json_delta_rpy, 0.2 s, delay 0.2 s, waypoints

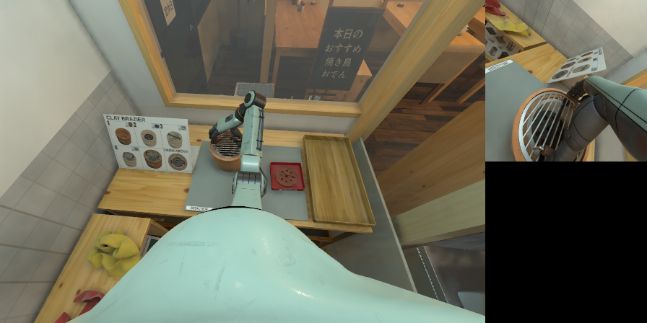R 683 7 177, 0 0 -100, 15 99 0, 115, tips 20 -26 140, 27 133 145, 6 132 147, -16 127 145. Camera 100 -7 876, 55 -6 -84, -10 -99 0

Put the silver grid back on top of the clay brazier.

{"arm": {"position": {"x": 0.3, "y": -0.1, "z": 0.0}, "rotation": {"roll": -0.2, "pitch": 0.1, "yaw": -0.3}, "thumb": {"thumb_x": -0.5, "thumb_y": -1.3, "thumb_z": -1.0}, "index": {"index_x": 0.0, "index_y": 1.0, "index_z": -1.0}, "middle": {"middle_x": 0.0, "middle_y": 0.9, "middle_z": 0.0}, "ring": {"ring_x": 0.0, "ring_y": 1.1, "ring_z": -1.0}}}
